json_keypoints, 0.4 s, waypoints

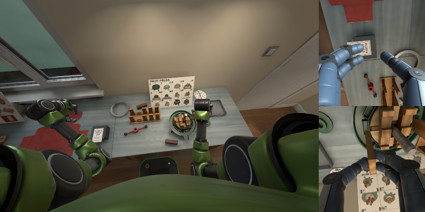R 440 -322 230, 26 9 -96, -5 100 8, 6, tips 0 -12 144, 12 11 146, -12 11 146. L 457 519 314, 3 17 -99, 99 -17 0, 29, tips 0 24 145, 12 -23 146, -12 -22 147. Base. Head -6 59. Camera 100 -6 950, 51 -5 -86, -10 -99 0
{"right": {"points": [409.1, -333.3, 345.2, 440.9, -335.3, 228.8, 439.6, -309.3, 230.9], "thumb": [0.0, -12.2, 144.2], "index": [11.5, 11.1, 145.9], "middle": [-11.5, 10.9, 146.3]}, "left": {"points": [453.2, 498.8, 432.4, 480.6, 515.0, 314.1, 432.5, 523.3, 314.2], "thumb": [0.0, 23.5, 145.5], "index": [11.5, -22.6, 146.4], "middle": [-11.5, -22.1, 147.0]}, "base": [0.0, 0.0, 0.000], "head": [-0.101, 1.029]}

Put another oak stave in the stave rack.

{"right": {"points": [521.0, -220.7, 379.4, 548.1, -205.4, 263.1, 538.1, -188.2, 264.8], "thumb": [0.0, 6.5, 134.7], "index": [11.5, -3.4, 139.1], "middle": [-11.5, -4.1, 139.2]}, "left": {"points": [453.5, 499.0, 432.1, 480.9, 515.1, 313.9, 432.9, 523.5, 314.0], "thumb": [0.0, 23.6, 145.4], "index": [11.5, -22.7, 146.4], "middle": [-11.5, -22.2, 147.0]}}
